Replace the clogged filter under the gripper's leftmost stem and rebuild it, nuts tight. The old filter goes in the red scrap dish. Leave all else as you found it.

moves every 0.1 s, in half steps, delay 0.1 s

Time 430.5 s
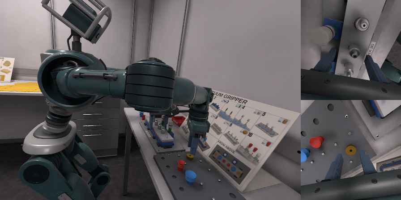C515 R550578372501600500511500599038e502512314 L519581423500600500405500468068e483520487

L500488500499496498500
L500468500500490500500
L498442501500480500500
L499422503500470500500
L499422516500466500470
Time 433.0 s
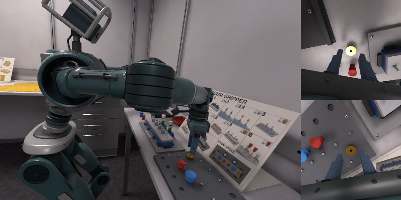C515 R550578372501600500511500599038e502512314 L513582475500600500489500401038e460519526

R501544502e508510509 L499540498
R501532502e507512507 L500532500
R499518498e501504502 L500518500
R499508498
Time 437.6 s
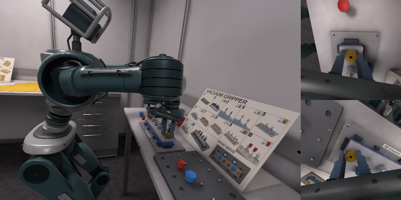C515 R529576395500600499415500552025e507509324 L510576449499600500599500511027e472512512

hold
R500500500500548500500 L499502498500548500500
R500502500500596500500 L499504498500596500500
R502502499499616498500e499494498 L499504498498616501500
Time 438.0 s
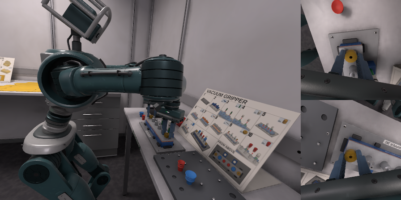C515 R529577394500600500437500578025e507509323 L510576449500600500598500478027e472513512

R500502500499618498500 L499504498498618501500
R500502500499618498500 L496504498498618501500
R501502502499618498500e501492504 L496504498498618501500
R500502500499618498500 L496504498497618502500
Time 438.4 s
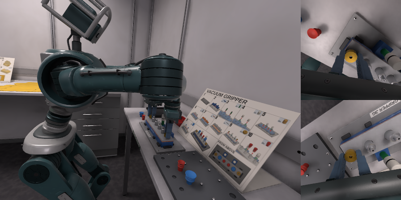C515 R529577394500600500508500600025e507508323 L510576449501600500556500417027e472514513

R500502500499618498500 L496504498498618504500
R500502500499618498500e501494504 L496504498499618503500
R501502502497618499500 L496504501499618503500
R501502502497618499500 L496504501499618503500e500500500
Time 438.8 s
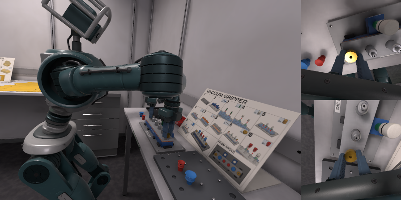C515 R529577394500600500581500559025e507507323 L510576449501600500474500403027e471515513

R500502500499618498500 L496504501499618503500
R500502500499618498500e499492503 L497504502499618503500
R502502499499618498500 L497504502499618503500
R503502501499618498500 L497504502501618504500
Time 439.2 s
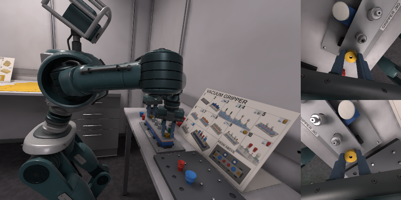C515 R528577394500600500594500466025e507506324 L510576450501600500406501467027e471516513

R503502501497618499500e502492506 L498504504501618504500
R502502499497618499500 L498504504501618504500
R502502499497618499500 L498504504499618503500
R502504499497618499500e501492504 L499504503501618504500
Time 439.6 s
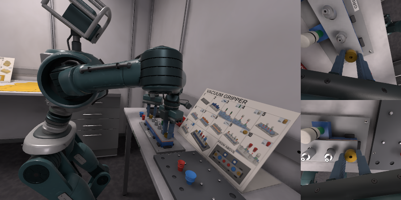C515 R528577394500600500535500406025e507505324 L510576450501600500413501550027e471517513

R502504499497618499500 L499504503501618504500
R502504499497618499500 L499504503501618502500
R502504499497618499500e500488507 L501504502501618502500
R502504499496620501500 L501504502501618502500
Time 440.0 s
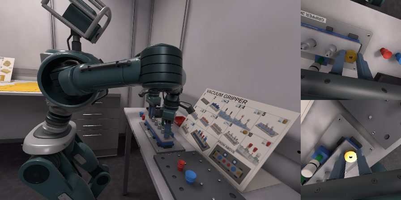C515 R528577395500600501451501413025e507503325 L510576450500600500482500598027e471518513

R502504499496620501500 L501504502501618502500
R502504499497618499500 L501504502501618502500e502494496
R502504499497610499510 L503504501501610502510
R501504497498570501509 L503504501501570502507
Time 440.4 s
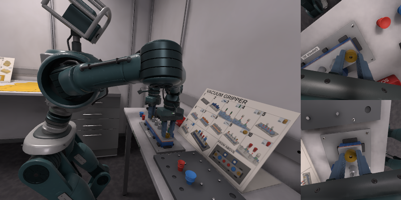C515 R529577395500600500405500470025e507501325 L510577450500600500554500584028e471518513

R499504498498526501500
hold
hold
L500500500500500500500
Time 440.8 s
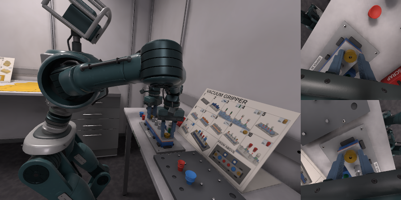C515 R528577394500600500400500491034e507501325 L510577450500600500570500572034e472518513

R500500500498492501500 L500500500500492500500
R500500500500452500500e501498502 L498500501500452500500
R500500500500408500500 L498500501502408499500
R500500500500386500500 L498500501502386499500
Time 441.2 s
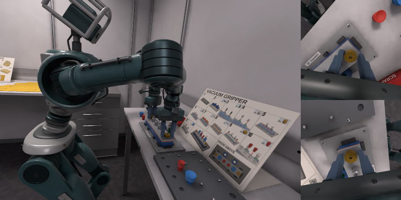C515 R528577394500600499405500468034e507501326 L510577450500600500551500586034e472518513

R502500499501382502500e501506497 L500500500502382499500
R502500499501382502500 L499500503500382500500
R500498500500382500500 L498500501499382498500
R500500500500382500500 L498500501502382499500
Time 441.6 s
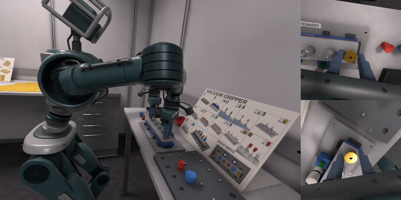C515 R529577394500600499463499407034e507503325 L510577450499600500468499595034e472517513

R499500498501382502500e499502498 L498500501502382499500
R501500497501382502500 L500500500502382499500
R500500500501380502500 L497500499502382499500
R500500500501382502500 L499500498500382500500e498490501
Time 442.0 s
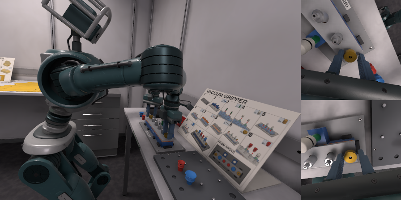C515 R529577394500600499547499412034e507504325 L509577450499600500407499537034e471517513

R503500501500382500500e501506497 L499500498500382500500
R503500501500382500500 L500500500502382499500
R501500502501382502500 L499500498502382499500
R500502500501382502500e499506496 L499500498502382499500
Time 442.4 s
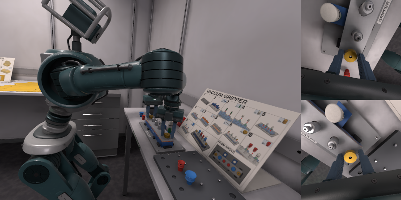C515 R529577394500600499599500490034e507506324 L509577450499600500418499443034e471515513

R500500500501382502500 L501498497502380499500
R500500500501380502500e500502500 L501500497502380499500
R501500502501382502500 L502500499502382499500
R501500502500382500500 L502500499502382499500
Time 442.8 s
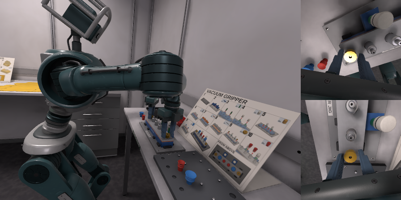C515 R529577394500600499572500570034e507507324 L509577449499600500491500400034e472514513

R498500501500382500500e501502502 L502500499502382499500
R500500500501382502500 L500500500502382499500
R500500500501382502500 L501500502501382497500
R500500500501382502500 L503500501501382497500
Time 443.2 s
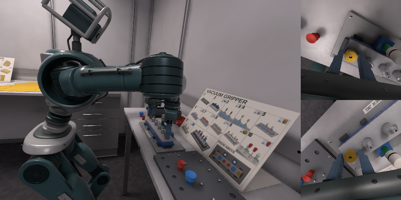C515 R529577394500600500493500600034e507509324 L509577449500600500570500429034e472513512

R498500501500382500500e501502502 L503500501500382500500
R500500500500382500500 L501500502500382500500
R499500498500388500500 L499500503502390499500
R499500498501430502500 L499500503502430499500
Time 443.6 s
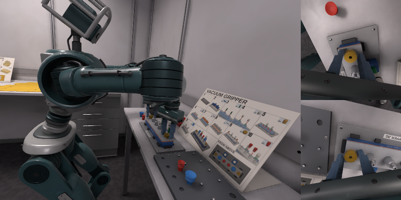C515 R529577395500600499426500568034e508509324 L510577449500600500600500496034e472513512

R500500500501474502500 L498500501500474500500
R500500500500496500500
hold
R500500500500502500483 L500500500500500500483
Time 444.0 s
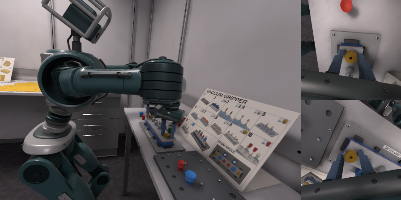C515 R529577394500600500414500551034e507510323 L509577450500600500599500517034e471512513

hold
R500500500500500500500
hold
R502500499500508500500 L500500500500508500500
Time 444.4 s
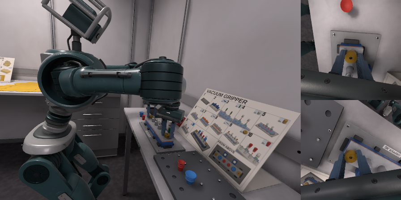C515 R529577394500600500414500551026e507510323 L509577450500600500599500517027e471513513

R502500499500548500500e499490503 L500500500500548500500
R502500499499592498500 L500500500498594501500
R502500499499616498500 L500500500498616501500
R502500499499620498500 L500500500499618503500
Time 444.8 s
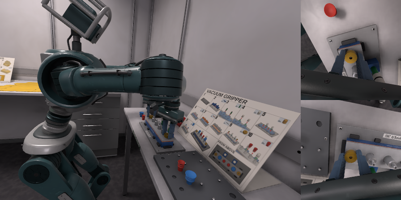C515 R529577394500600500445500583026e507509323 L510577450500600500596499472027e471513513

R502500499499620498500e499492503 L499500498499618503500e502500499
R500500500499620498500 L499500498498620501500
R500502500499618498500 L497500499498620501500
R500502500499618498500e501492504 L497500499498620501500
